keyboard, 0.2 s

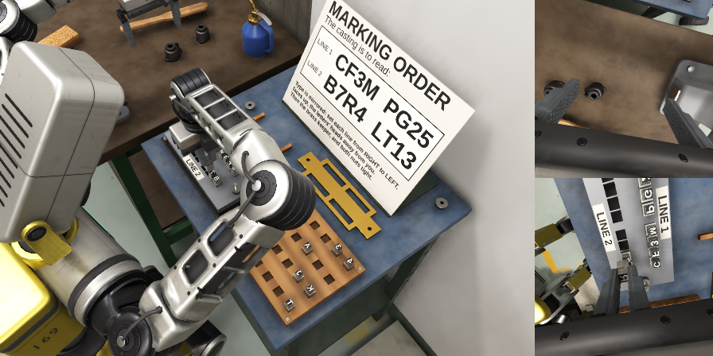R -143 812 563, 0 100 -1, 83 1 56, 12. L -283 749 891, 0 100 0, -83 0 -56, 110. Base. Camera 912, -2 85 53, 100 2 0

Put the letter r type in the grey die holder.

R> a6 f10 w11 x12
